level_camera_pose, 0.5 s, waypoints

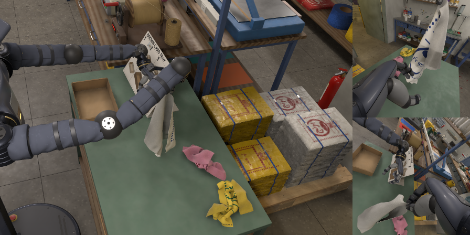R 83 956 1083, 0 100 0, -1 0 100, 0, tips 13 38 125, 18 49 125, 6 44 123, -10 43 56, -22 42 51. L -14 1147 1230, -25 70 -67, -93 0 36, 50, tips 15 -14 124, 24 -79 125, 6 -79 125, -10 -40 67, -21 -39 60. Base. Camera 2270, 8 72 69, 99 -11 0
R521739521500600500499500600000t500500500i500500500m500500500r500500500l500500500 L496787557475570433407500536050t500500500i500500500m500500500r500500500l500500500 B500500500

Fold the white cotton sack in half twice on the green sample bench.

Rt505525490i502488495m499495497l501499500 L496787557475570434407500536050i500500501
